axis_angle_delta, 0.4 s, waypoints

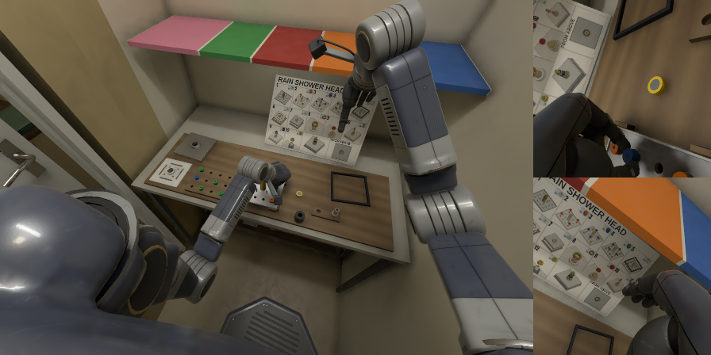R 592 17 372, 0 0 -100, 100 0 0, 96, tips 15 -12 123, 21 106 124, 4 106 125, -13 107 122, -28 104 102. L 536 170 48, 15 21 -97, -82 57 0, 5, tips 16 -32 124, 16 -59 125, 6 -45 64, -10 -43 57, -22 -41 52. Camera 103 30 689, 56 24 -80, 39 -92 0

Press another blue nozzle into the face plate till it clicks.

right position: 0.0 0.0 0.0
left position: 0.0 0.0 -0.8; rotation: -0.09 0.97 0.20 0.5; gripper: 0.0; thumb: 0.1 -1.1 -0.3; index: 0.1 1.1 -0.4; middle: 0.0 0.0 -0.1; ring: 0.0 0.0 0.0; little: 0.0 -0.1 -0.1
